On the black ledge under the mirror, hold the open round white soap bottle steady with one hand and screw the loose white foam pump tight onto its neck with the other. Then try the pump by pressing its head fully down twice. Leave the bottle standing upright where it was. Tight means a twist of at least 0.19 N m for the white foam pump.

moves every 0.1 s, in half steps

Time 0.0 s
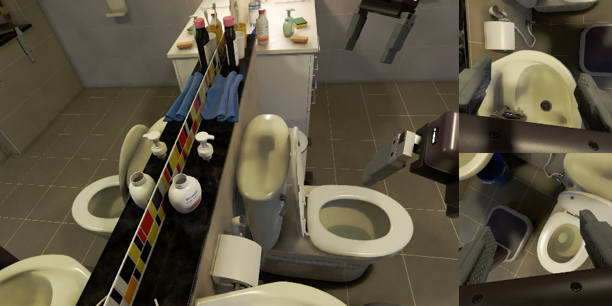C544 R566584401465589473454508588094e615489373 L547581307485591539590529467094e607487264

R502498498 L502498498
R502504498 L502504498
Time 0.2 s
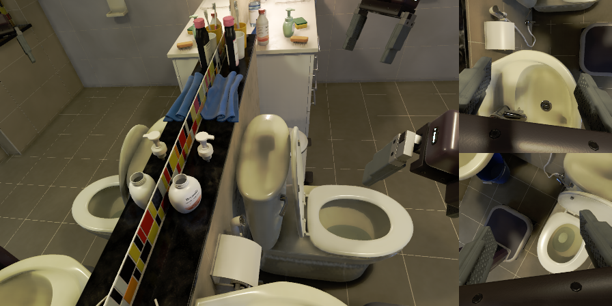C544 R566584401465589473454508588094e616489373 L547581307485591539590529467094e607487264

R502518498e500518502 L502520498e498518500
R500536500e500536500 L500536498e498536500
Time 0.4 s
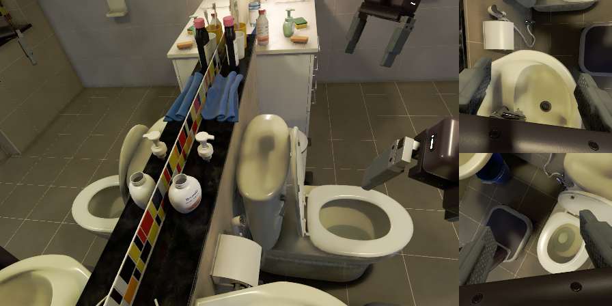C544 R566587401465589473454509588094e615490373 L547584307485591539590529467094e607488264

R500546500e500546502 L500546500e498546500
R500548498e498544502 L500550500e496544502
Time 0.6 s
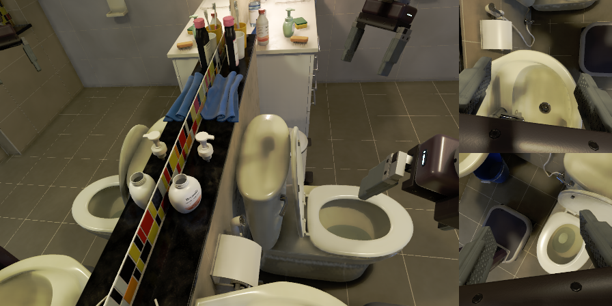C544 R566593402465589473454509588094e615495373 L547589307485591539590529467094e606493264

R502546498e498544502 L500546498e496542500
R502536498e502542498 L502536498e504542498
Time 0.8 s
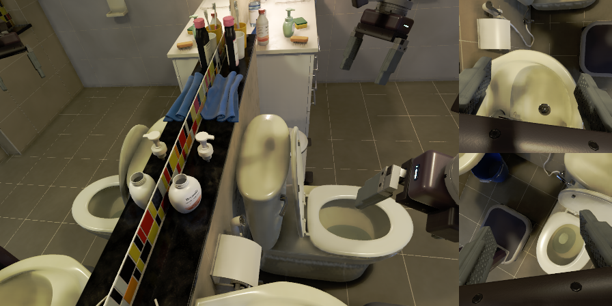C544 R566598402465589473454508588094e615500374 L547594307485591539590529467094e606497265

R502518498e505532491 L502520498e510534497
R502504498
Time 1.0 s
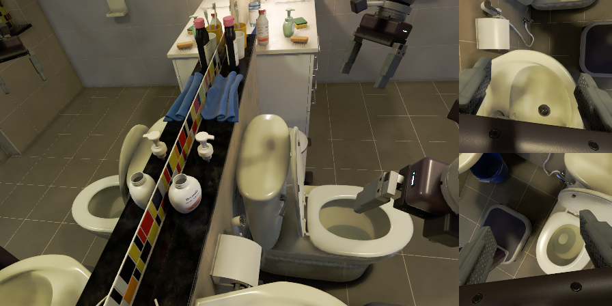C544 R566599401465590473454508588094e616504373 L547596307485591539590529467094e607501264

hold
hold
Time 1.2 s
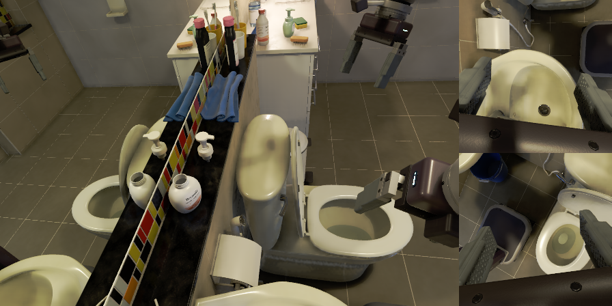C544 R566599401465589473454508588094e616504373 L547596307485591539590529467094e607502264

hold
R496502498 L498502500
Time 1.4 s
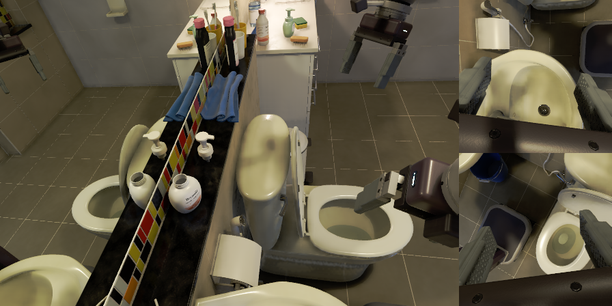C544 R566599401465589473454508588094e616504373 L547596307485591539590529467094e607502264

R476506501500502502500 L481508510504492502500
R452510501501504506495 L457518525510482503500
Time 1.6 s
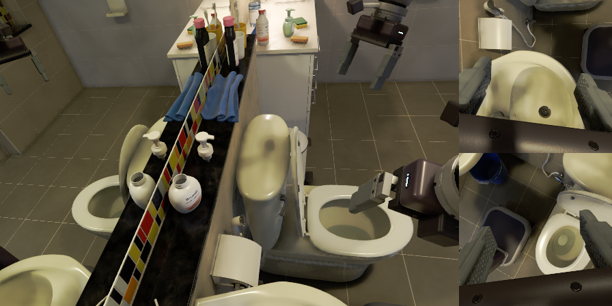C544 R562600402464589473455508589094e614504374 L544597309483590541591530471094e605502265

R420518503499506510500 L428530542518472502500
R396524506499508512492 L405540555525466503500
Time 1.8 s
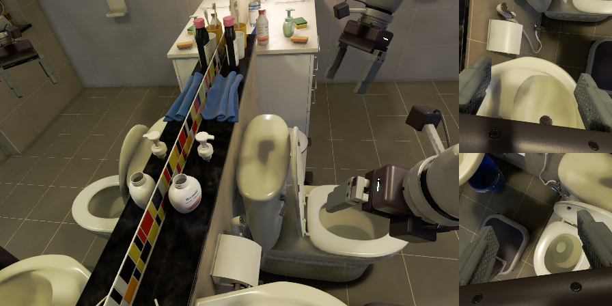C544 R553602402460588474456507590086e610506376 L536601314478587545593532484094e598503268

R384526507500510514500 L396544558527464503500
R384526507500510514497 L396542558528462503500
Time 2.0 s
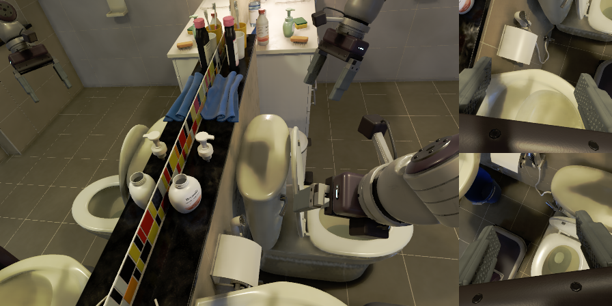C544 R541606403455586475459505591083e604509380 L524606321471582549594533499094e587506272

R386524507500510514500 L398540558531462505500
R388524504500510516497 L400540555533464504500
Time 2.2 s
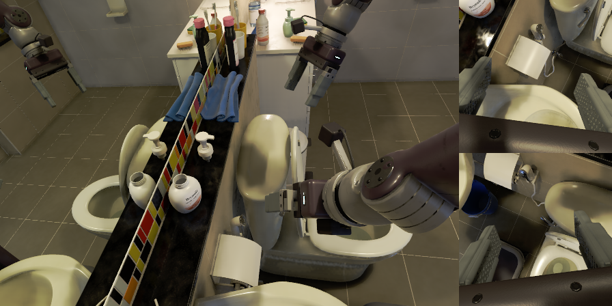C544 R528609404451584476462504592080e597513383 L513611327464577553593533516094e578512277

R388524504500510516500 L400538555534466502500
R386524505500510516497 L398538556536468500500
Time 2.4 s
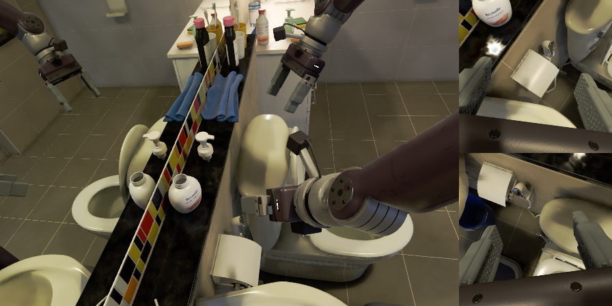C544 R516612405447581478465503594077e590517386 L503616334458570558591529531094e570520281

R384522505498510516500 L398538558536470500500
R386522507498510516496 L398538558538470500500
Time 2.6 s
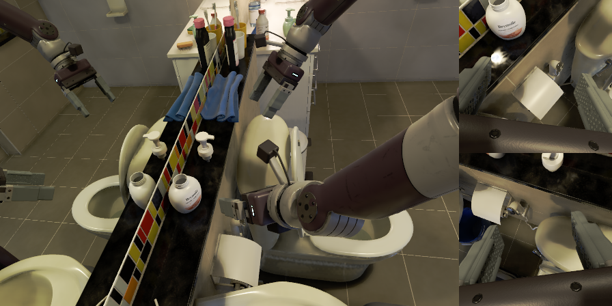C544 R504615406442579479468502595073e583523387 L491620340452563561587524544094e562529284

R388522506498510516500 L400538555540470500500
R390522506498510516500 L403536553540474500500
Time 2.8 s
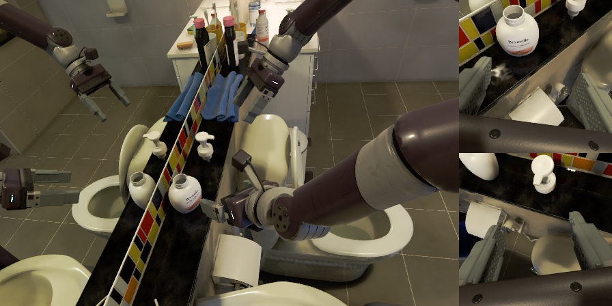C544 R492618407438576480471501596073e576529389 L481625346446555564582516555094e556539288

R402518503500508514500 L415532548536478500500
R416514501500508514497 L428526540532482498500
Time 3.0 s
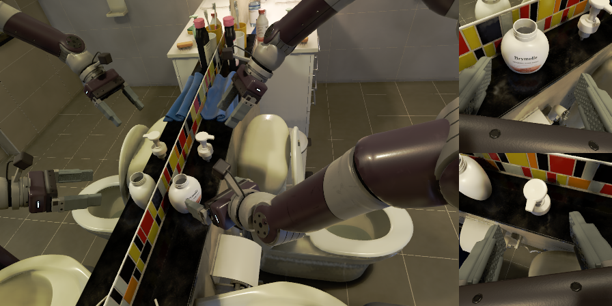C544 R481620408434573481473501596070e570536389 L472629352442548566578507562094e550549291

R438510501499506512500 L447518530524486499500
R458506501499504508500 L464512520518490500500
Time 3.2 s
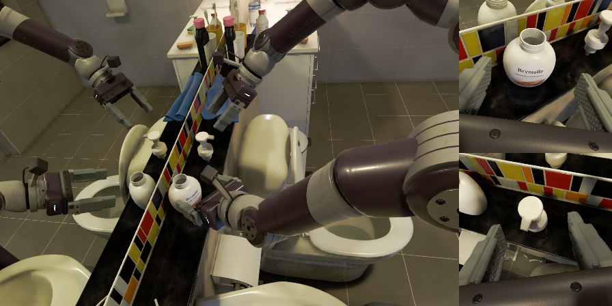C544 R475622408432571482475501597070e566541390 L466631355440543567575502566094e547556293

R478500500 L483504508510494501500
R494496499 L494498501
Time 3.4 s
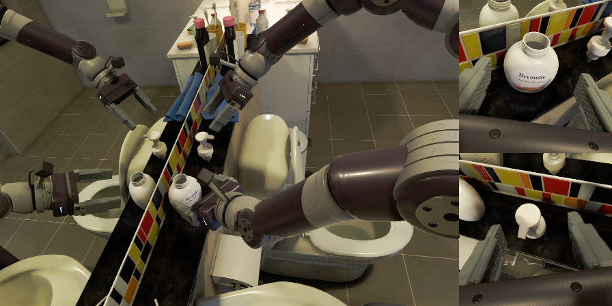C544 R473622408431570482476501597070e565544390 L465631356439541567574500567094e546559294

hold
hold
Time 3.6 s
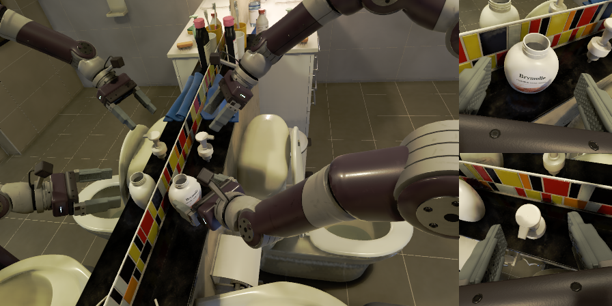C544 R473622408431570482476500597070e565544390 L465631356439541567574500567094e546559294

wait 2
R502496496
L504496496
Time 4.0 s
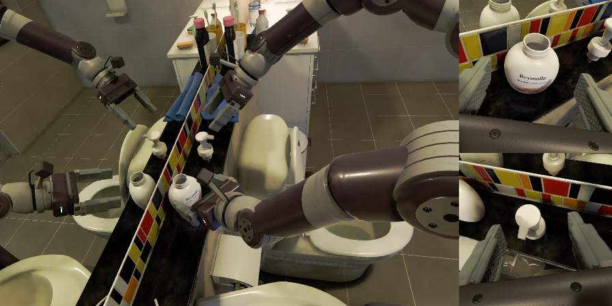C544 R473622408430570483476500597070e565544390 L464631356438541567574500567094e546559294

R504496496
hold
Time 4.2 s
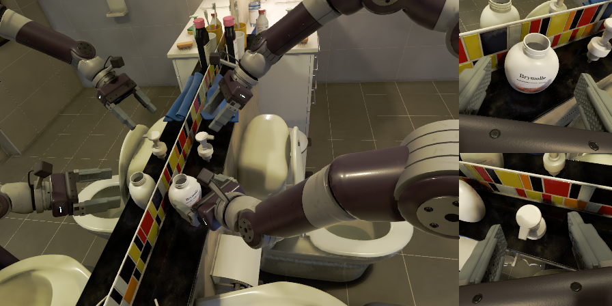C544 R473621408430570483476500597070e565543390 L465631355438541567574500567094e546559294

hold
hold
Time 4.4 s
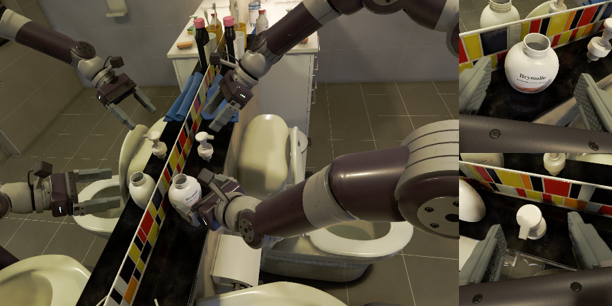C544 R473621408430570483476500597070e565543390 L465631355438541567574500567094e546559294

R501508494500502504500 L496504500504506502500
R499518490499504506496 L491514505507512505500
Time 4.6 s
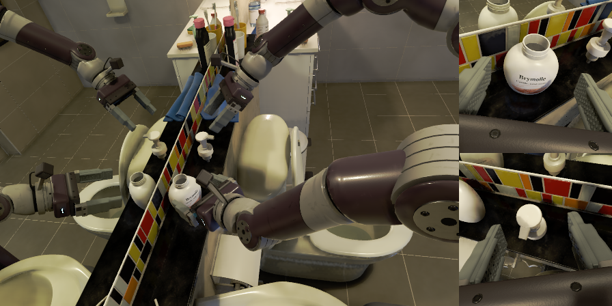C544 R473623408429568483477500597070e565544390 L464632356440539570576500565094e545560294

R496530486499504506500 L483526510509516507500
R494540485499504508500 L478530517511518509500
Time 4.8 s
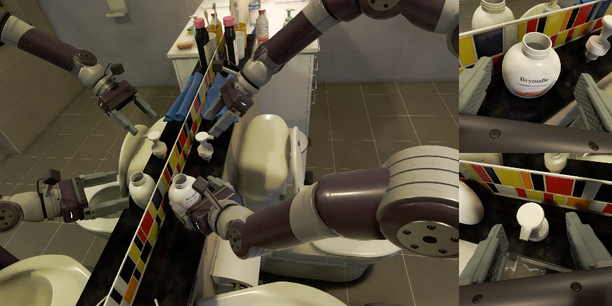C544 R472626406427567484478500598066e564545389 L462635358444535575580500560094e542566293

R490546485499506508500 L475528525513514509500
R489546487499506508497 L474522533511506509500
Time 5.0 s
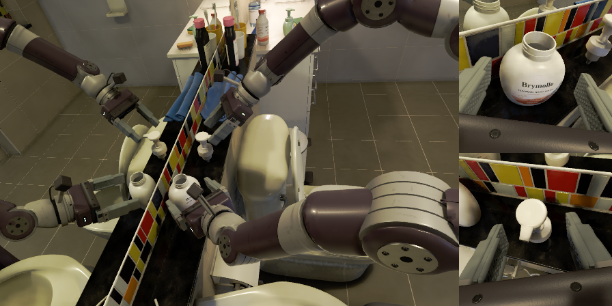C544 R471632405425564485480500598063e562549389 L458639361446530579582500557094e540575293

R485542488499502508500 L477516533509502507500
R483540490499500506500 L483510530507500505500
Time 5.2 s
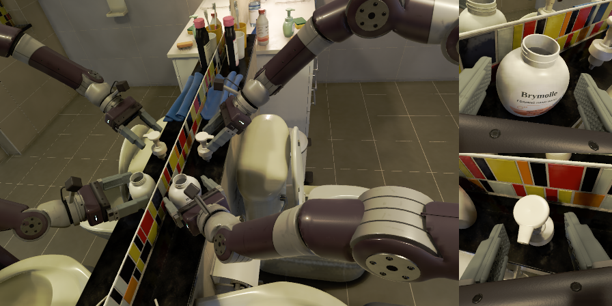C544 R469636404423562485481500598063e561553389 L456640365446527580583500556094e539583294

R483534492499500506500 L486508522507500505500
R483528494 L492504515504498504460
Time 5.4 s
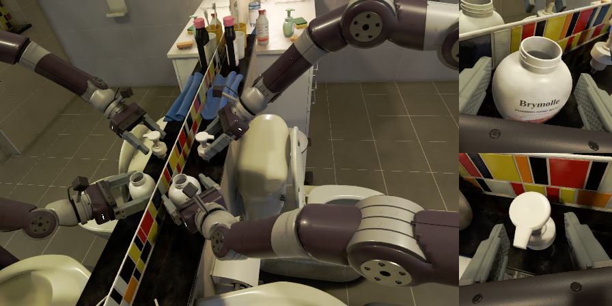C544 R467641404422561485481500598063e559558389 L454642367446525580583500556093e539589295

R487520495 L497500506502498502460
R493514495500502502500 L502498500502500502471
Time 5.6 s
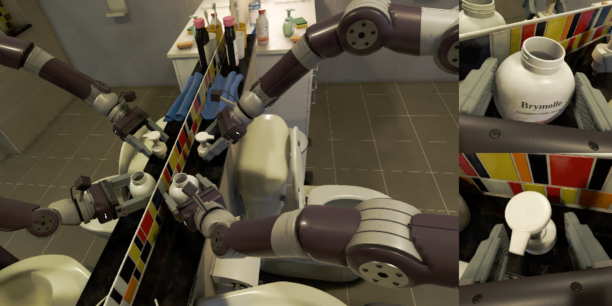C544 R465643404422561485481500598063e558561389 L454642368445525580583500556082e539591296

R498506496
hold
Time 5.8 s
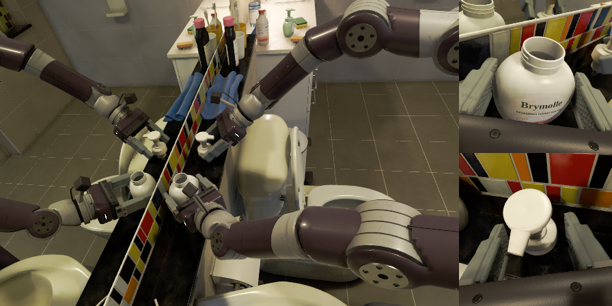C544 R465643403422560485482500598063e557562389 L454642368446524580583500556082e539591296

R502496498
hold
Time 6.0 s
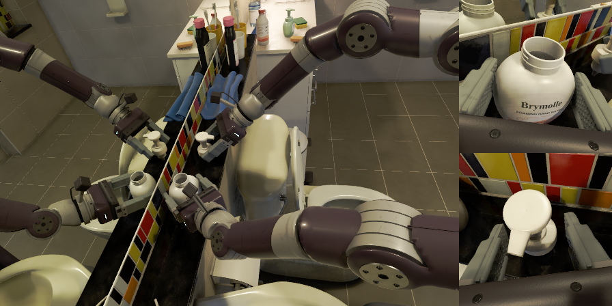C544 R465643403422560485482500598063e557562389 L454642368445524580583500556082e539591296

hold
hold
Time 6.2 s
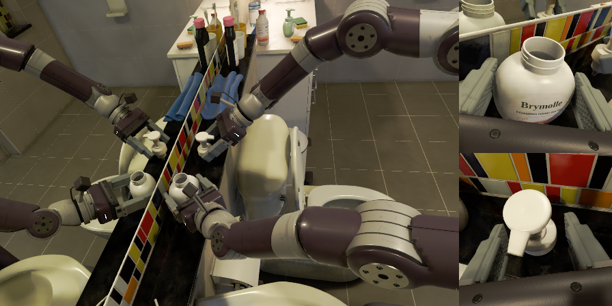C544 R465643403422560485482500598063e557562389 L454642368445524580583500556082e539591296

R500498496500500500491 L504500498
R500500496500500500474 L504504498
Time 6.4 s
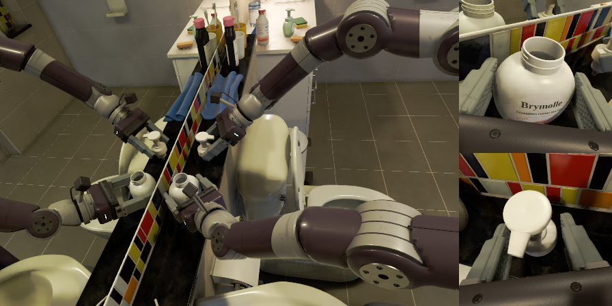C544 R465643403422560485482500598043e557563389 L454642368445524580583500556082e539591296

R500500496
hold
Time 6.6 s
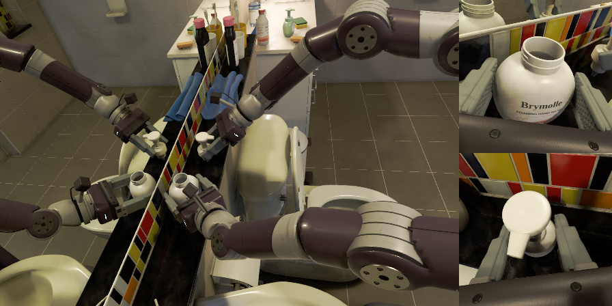C544 R464644403422560485482500598043e557563389 L454642368445523580583500556082e539592296

hold
R502498498500498500493
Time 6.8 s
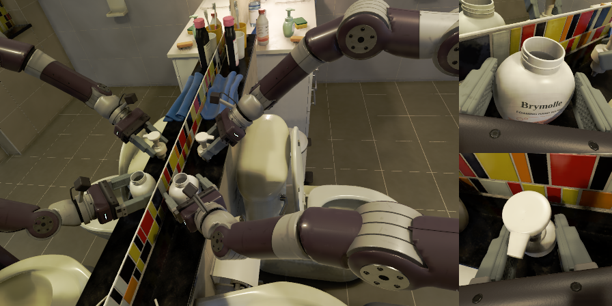C544 R464644403422560485481500598043e557563389 L454642368445524580583500556082e539592296

R501486494
R499468490500496500500
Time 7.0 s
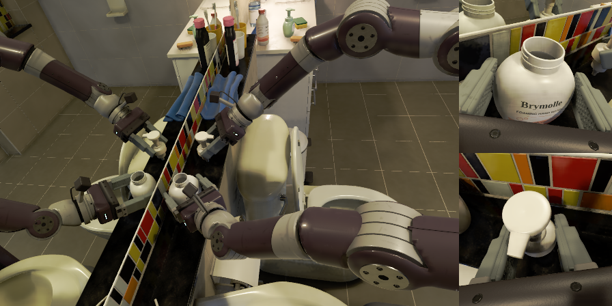C544 R464642403422560484481500598043e557563389 L454642368445524580583500556082e539592296

R496442482500490500500
R495420474500486500500
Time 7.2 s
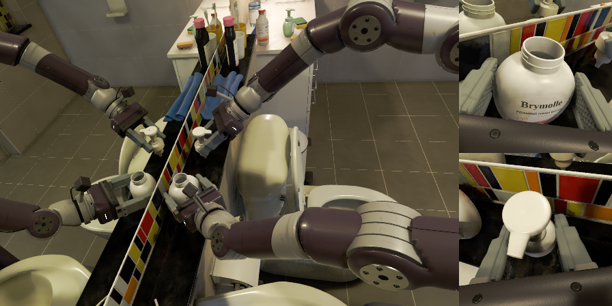C544 R464635401422560481477500597043e558559388 L454642368445523580583500556082e539592296

R494406462500480500500
R490402447500474498500
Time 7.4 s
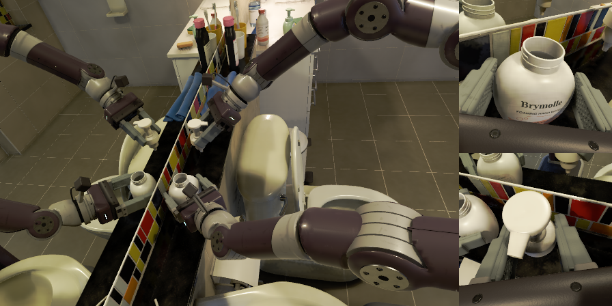C544 R463625397424560475469500595043e559553387 L454642368445523580583500556082e539592296

R482416426502468498500
R478438408502462498500
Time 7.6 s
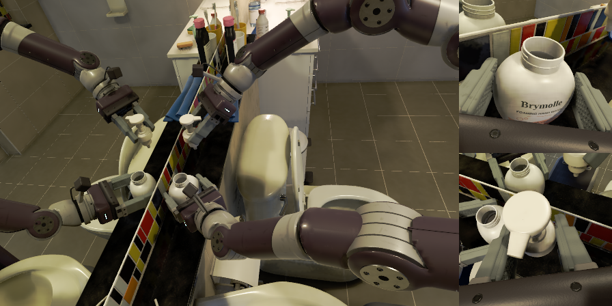C544 R460617388428561467458500591043e559550384 L454642368445523580583500556082e539592296

R474462392500458500500
R476484390498458502500
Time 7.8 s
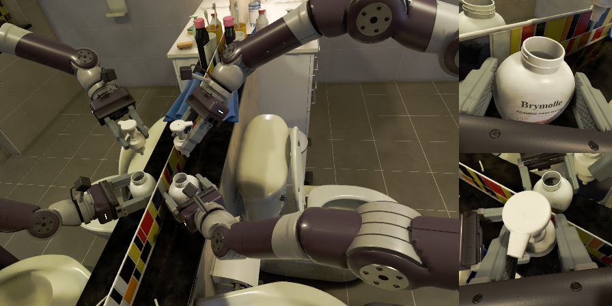C544 R457614377435562456444500583043e557552381 L454642368445523580583500556082e539592296

R479506406498466502500
R486520429498474502500
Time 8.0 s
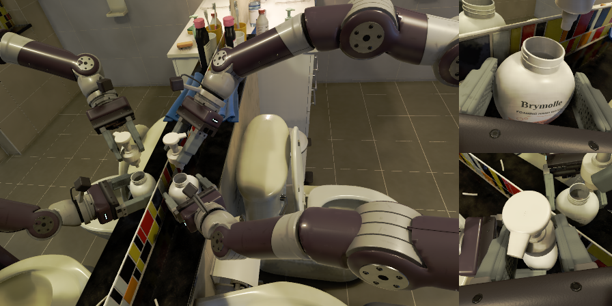C544 R455616368440561449435500576043e554557379 L454642368445523580583500556082e539592296

R493528458496486502500
R498528486
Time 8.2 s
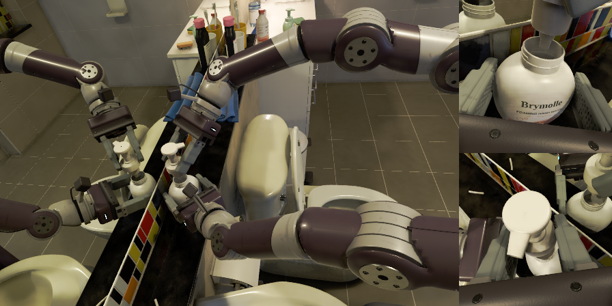C544 R454619365442560446432501573043e552563378 L454642368445523580583500556082e539592296

R504518498
hold
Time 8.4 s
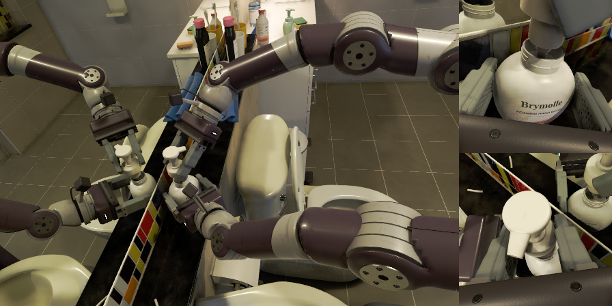C544 R454621365442560445432501573043e551565378 L454642368445523580583500556082e539592296

R502498498
hold
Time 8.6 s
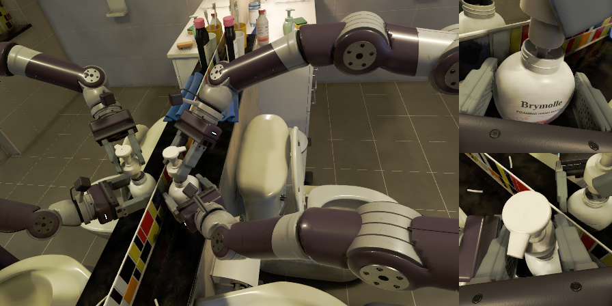C544 R454621365442560445432501573043e551565378 L454642368445523580583500556082e539592296

hold
R504506500
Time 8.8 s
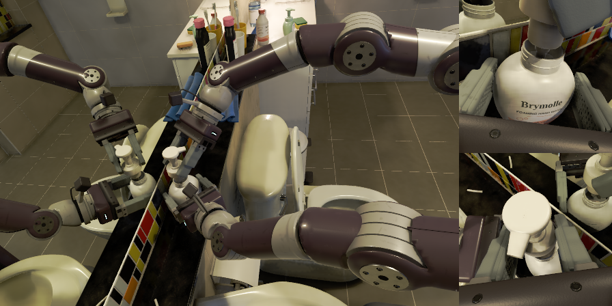C544 R454621365441560446432501573043e551565378 L454642368445523580583500556082e539592296

R506512499
R504512502
